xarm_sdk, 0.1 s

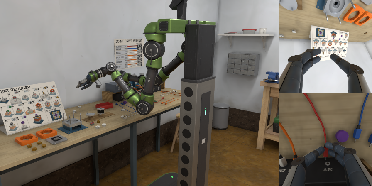R 681 -129 851, 4 0 -100, -4 100 0, 4, tips 0 -11 144, 12 7 145, -12 13 147. L 493 494 1091, 69 40 -60, -33 91 23, 25, tips 0 21 146, 12 -20 146, -12 -20 146. Base. Camera -892 1448 1443, 65 -72 -24, -75 -67 0
right.set_servo_cartesian([680.9, -128.8, 850.9, 179.8, 2.5, -177.7])
right.set_gripper_position(25)
right.move_thumb(0.0, -10.9, 144.2)
right.move_index(11.5, 7.1, 145.1)
right.move_middle(-11.5, 12.7, 146.9)
left.set_servo_cartesian([493.1, 494.3, 1090.9, 158.8, 50.0, -176.5])
left.set_gripper_position(165)
left.move_thumb(0.0, 21.5, 145.7)
left.move_index(11.5, -20.1, 146.2)
left.move_middle(-11.5, -20.3, 146.4)
base.move(0.0, 0.0, 0.0)

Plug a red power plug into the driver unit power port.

right.set_servo_cartesian([682.2, -138.8, 841.1, 179.9, 3.1, -178.2])
right.set_gripper_position(0)
right.move_thumb(0.0, -3.9, 141.2)
right.move_index(11.5, 2.0, 143.1)
right.move_middle(-11.5, 4.7, 142.9)
left.set_servo_cartesian([493.2, 494.1, 1090.9, 158.7, 50.0, -176.6])
left.set_gripper_position(167)
left.move_thumb(0.0, 21.7, 146.0)
left.move_index(11.5, -20.7, 146.9)
left.move_middle(-11.5, -20.5, 146.4)
base.move(0.1, 0.0, 0.0)
